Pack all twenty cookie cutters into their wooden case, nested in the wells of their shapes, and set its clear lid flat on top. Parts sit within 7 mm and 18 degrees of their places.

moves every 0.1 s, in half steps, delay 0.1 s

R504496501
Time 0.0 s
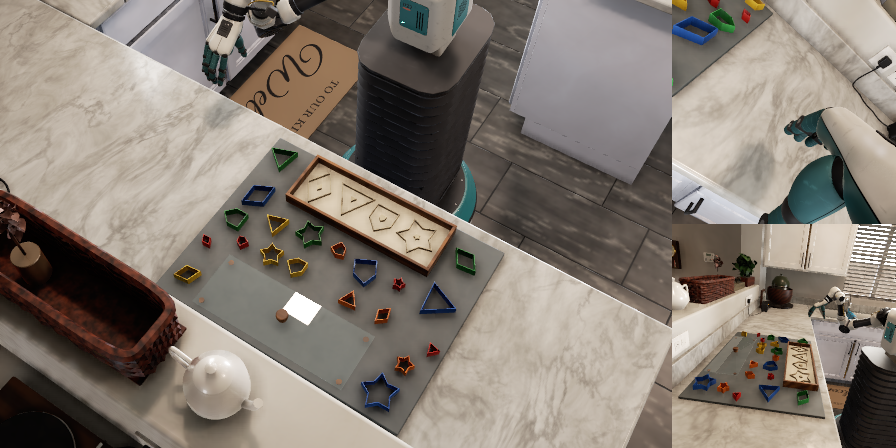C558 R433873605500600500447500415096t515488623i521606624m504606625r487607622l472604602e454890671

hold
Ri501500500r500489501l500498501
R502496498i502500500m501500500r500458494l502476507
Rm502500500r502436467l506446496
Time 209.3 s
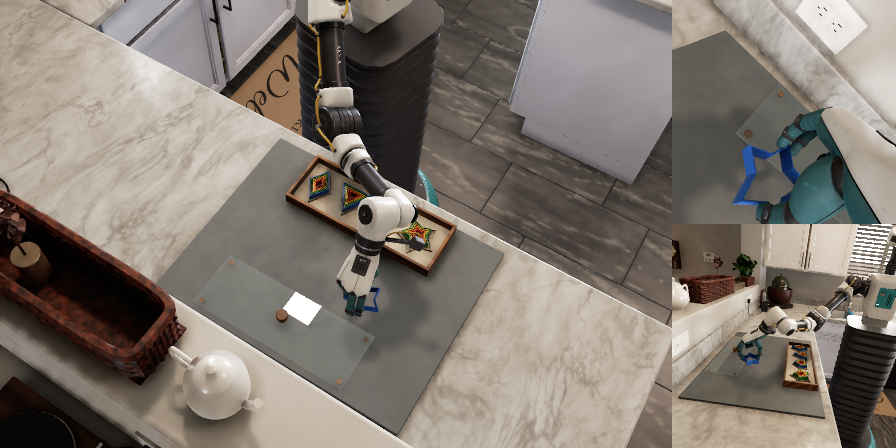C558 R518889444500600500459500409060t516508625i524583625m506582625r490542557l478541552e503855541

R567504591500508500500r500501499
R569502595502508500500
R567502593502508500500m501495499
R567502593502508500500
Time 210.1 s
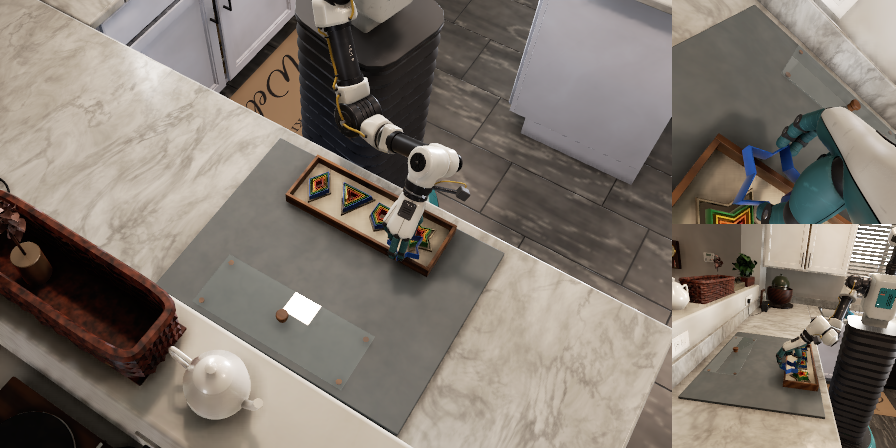C558 R545892481500600499448499414059t516508624i524583625m506582625r490543556l478542551e517873564

R539506552t500508500i498496500m501497500
R525510536t500506500
R511506518500502500500t500505500i499497500m501498500r500499501l501499501
Rr500499502l501499502
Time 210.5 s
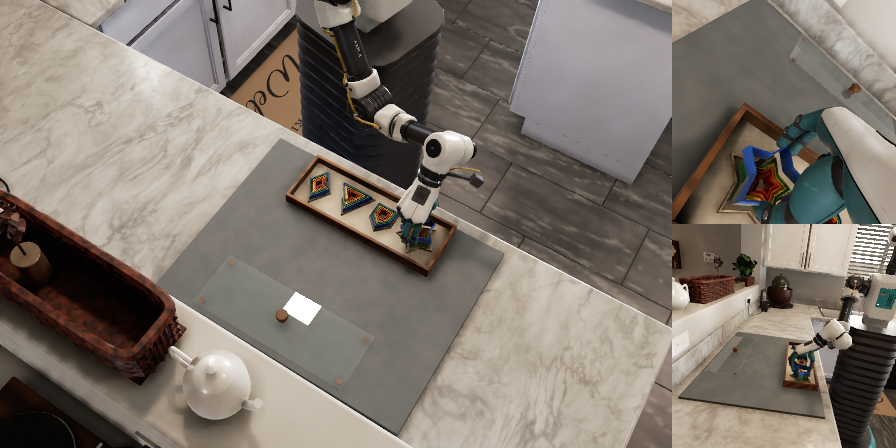C558 R552893490499600500446499416060t516508624i524583626m506583625r490543556l478542551e525876573

hold
Rt500507500m501497499
hold
R501496504
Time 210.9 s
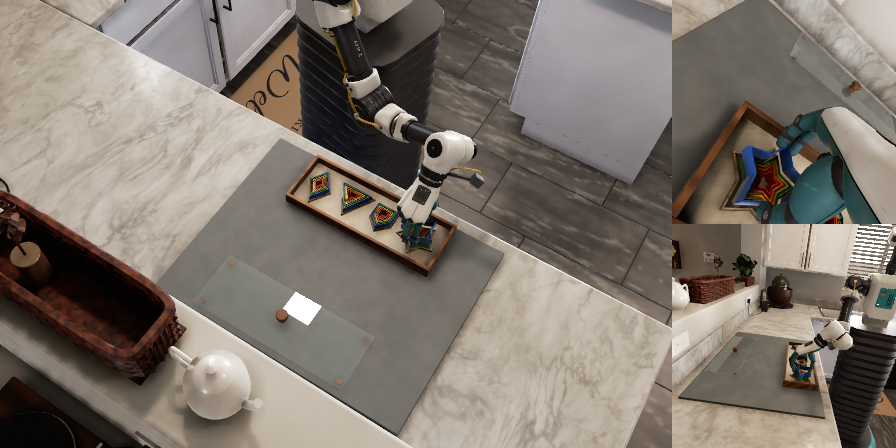C558 R552894491499600500445500416060t516508624i524583626m506583625r490542558l479541553e525876574

Ri499496500l500500499
R499500504r500500499
R495502503
R495504503t500508500
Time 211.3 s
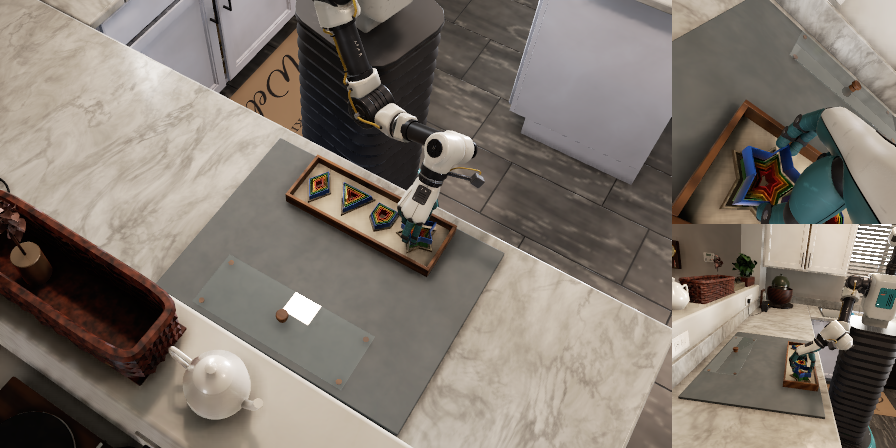C558 R552894491499600500445500416060t516508624i524583626m506583625r490542558l478541552e525876574

R500506502
R502510502500498502500
R500514502
R500514502498498500500
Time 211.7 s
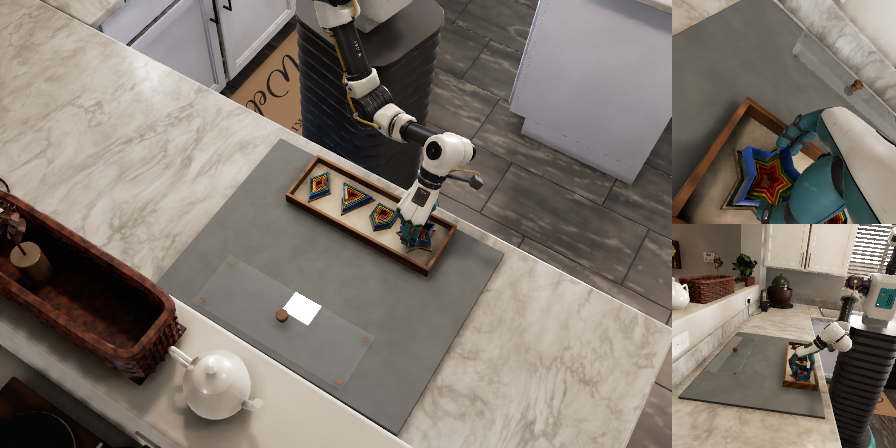C558 R552896491499600500446499416060t515508624i524583626m506583625r490542557l478541552e525876575

R500512502
R500508502
R500506502
R500502502
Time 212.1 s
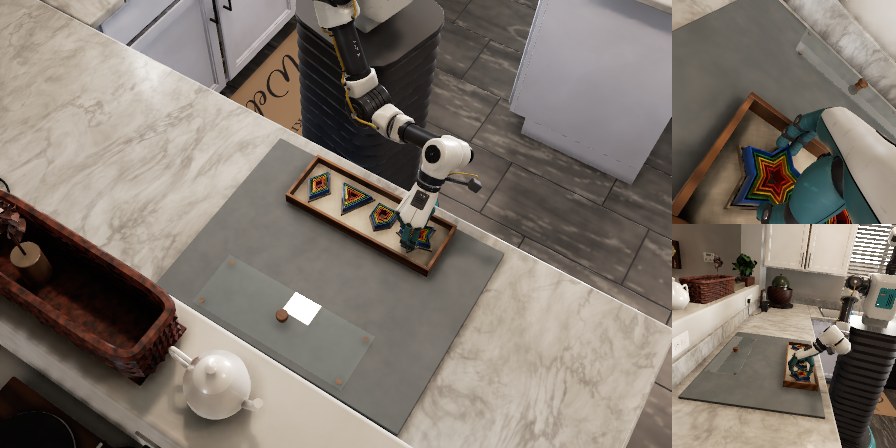C558 R552900491499600499446499416060t515508624i524583626m506583625r490542557l478541552e524877576

R501500504
hold
hold
R500496502
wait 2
R498496502
hold
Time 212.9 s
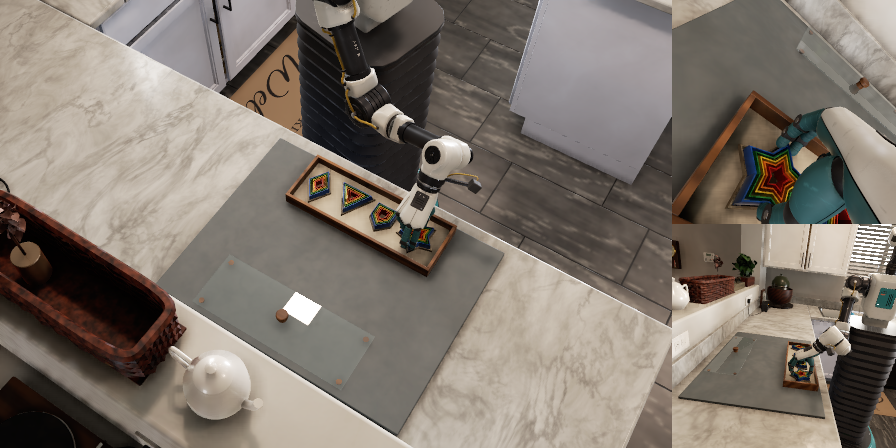C558 R552900491499600499446499416060t515508624i524583626m506583625r490542557l478541552e524877576

R498496502
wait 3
Rt500504500i499498500m500498500
Rt501500500i500499500m500499500
Rt500498500i500502500m500502500
R500494502t500496500i500505500m500505500
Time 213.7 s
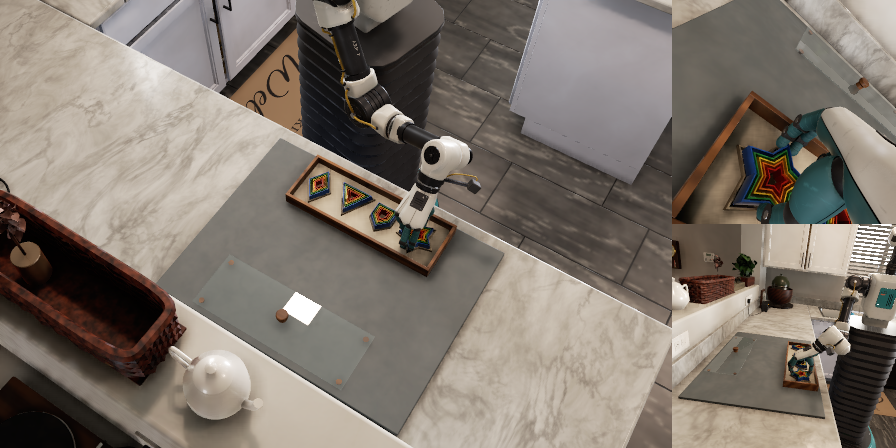C558 R551900490499600499446499416061t515508624i524583626m506583625r490542557l478541552e523877576

Rt499493500i500509500m500509500r500500502l500500502
R502490502i499508500m500509500
R501476504t500497500i499504500m500505500r500498506l501498505
R500460502m500501500r500499505
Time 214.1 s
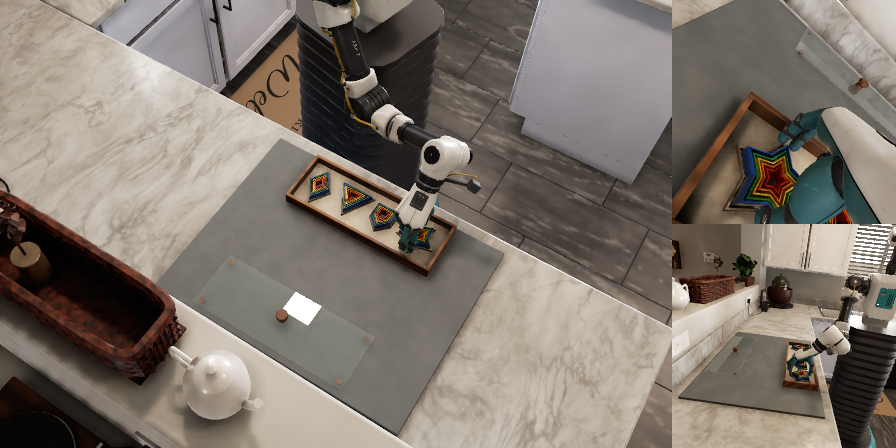C558 R551900490499600499446499416075t515501624i524591626m506591625r490542559l478541553e523877576

R490460497502498500500t500501500r500500504l500500503
R475470488502498498500r500500502l500500502
R457484475502496498500r500500502l500500502
R441494465500494498500
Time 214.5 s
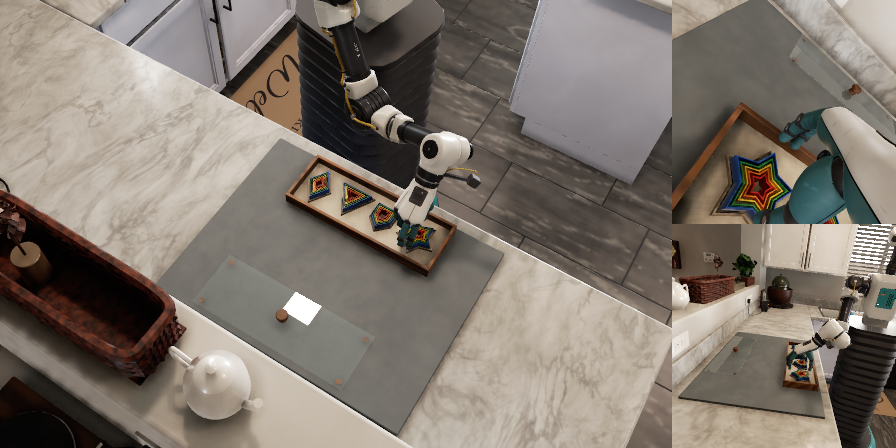C558 R549893489500600500447500415076t515501624i523592626m506592625r490541564l478540558e522876572

R426496454500494500500r500500502
R419496449500492500500
R415496447498492500500
R417496449498492500500
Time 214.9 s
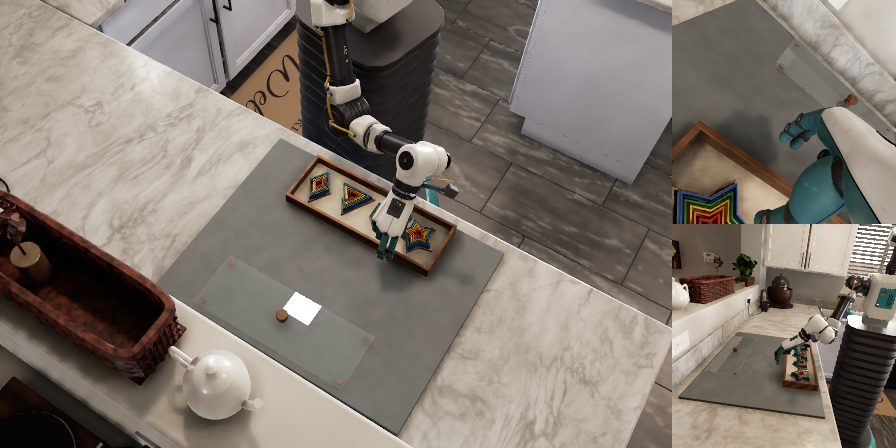C558 R535893479500600501451501413076t515501624i523592626m506592625r490541566l479539559e507875564

R413494448500492500500
R415494447500492500500
R415496447498492500500
R413496446498492500500
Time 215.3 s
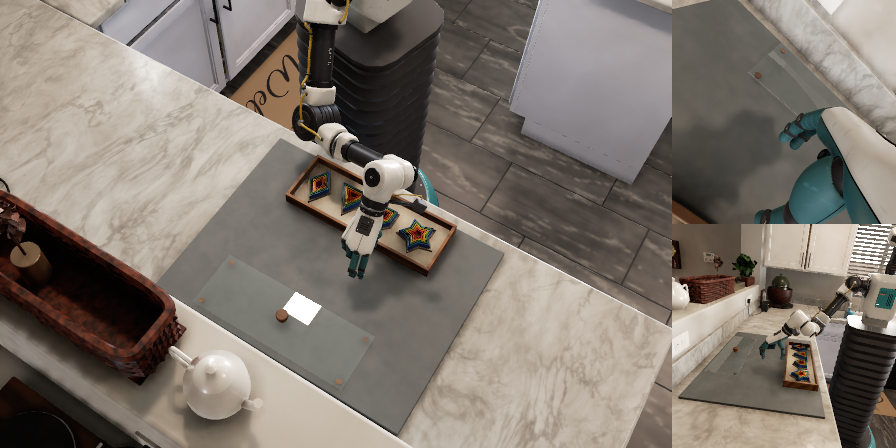C558 R517893468500600501456501410076t515501624i523592626m506592625r490541566l479539559e488869556

R415496449500492500500
R415494447500492500500
R415496447498492502500
R417496447498492502500
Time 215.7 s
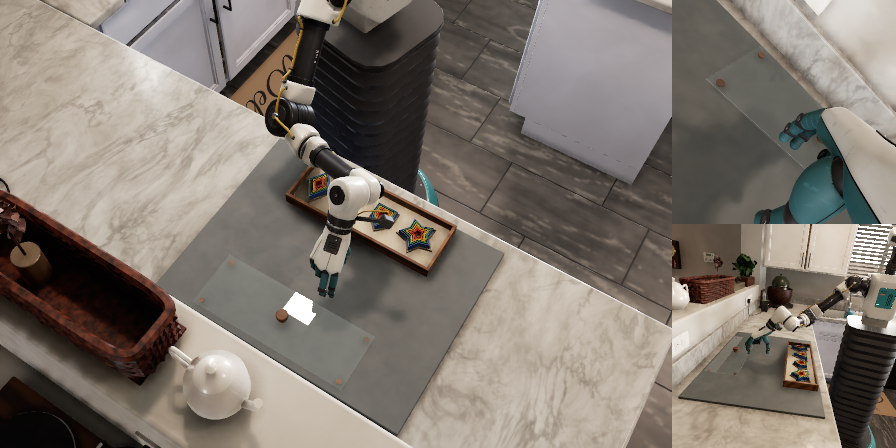C558 R501893458500600501461501408076t515501624i523592626m506592625r490541566l479539559e473859551

R415496447498492500500
R417494449498492500500
R422498452498494500500
R434500458498494500500
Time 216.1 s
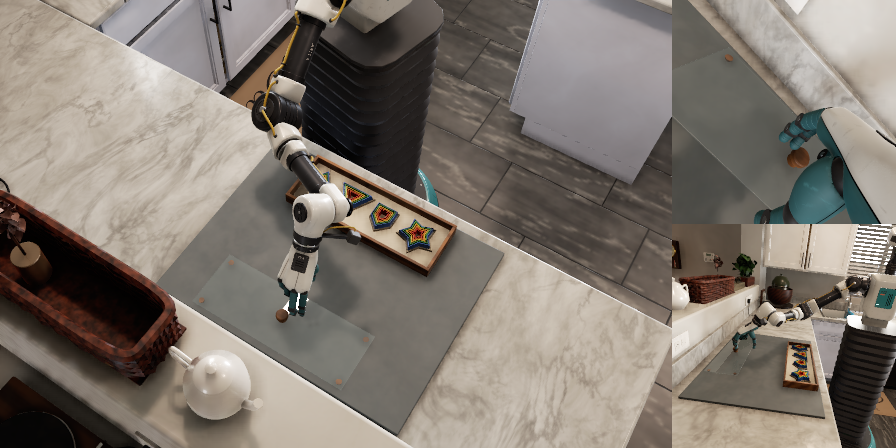C558 R481893445500600501467501406076t515501624i523592626m506592625r490541566l479539559e467851546

R452510470
R468516483500498502500
R487512494500498502500
hold
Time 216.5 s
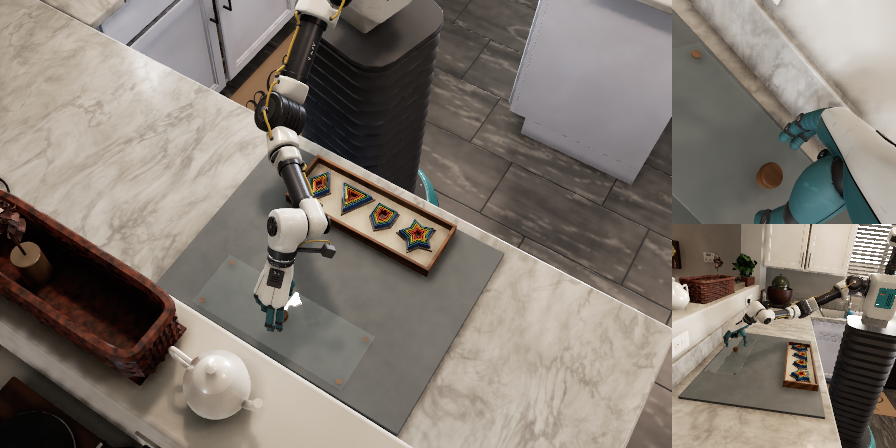C558 R470895437501600501470501405076t515501624i523592626m506592625r490541566l479539559e470847542

hold
hold
hold
hold
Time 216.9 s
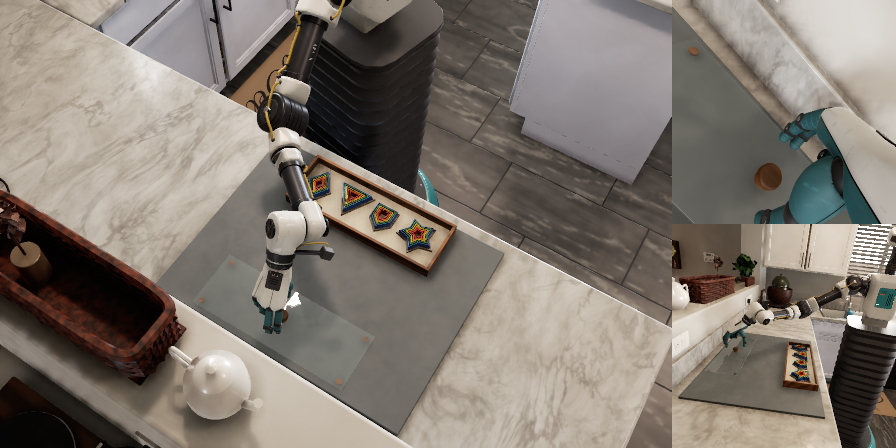C558 R470896437500600500471500404076t515501624i523592626m506592625r490541566l479539559e471847542

R503496505
hold
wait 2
R501508506t500512500i500490500m500488500
R501520506
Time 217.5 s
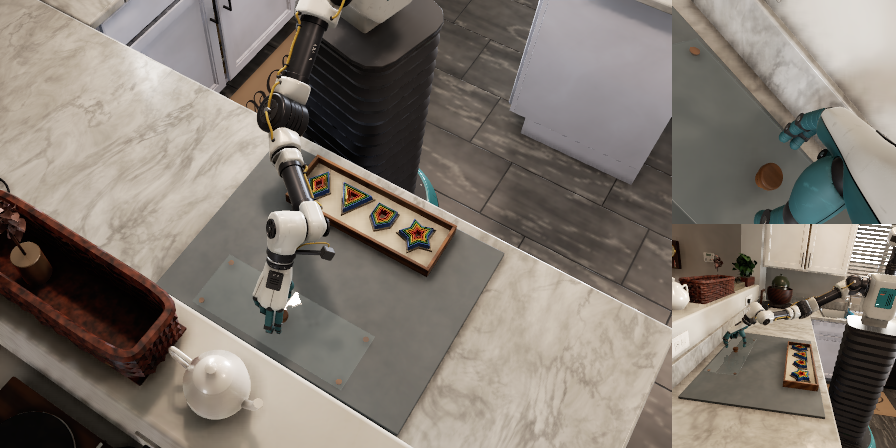C558 R470896437500600500471500404076t515502624i523592626m506592625r490541566l479539559e471848542

R501520506t500511500i500490500m500488500
R501508504t500510500i500490500m500488500
Rt500510500i500489500m500489500
R501498504t500509500i500494500m500495500
